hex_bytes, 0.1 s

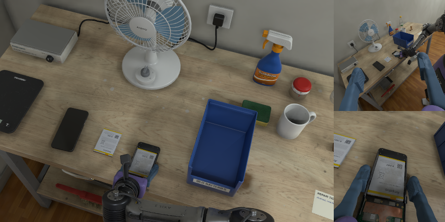R -43 992 446, 24 57 78, 96 0 -29, 71. L -518 522 161, 76 33 56, 60 -4 -80, 100. Camera 1013, 3 84 54, 100 -3 0

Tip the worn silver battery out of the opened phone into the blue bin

7F3803804800800800679800800800800800800000
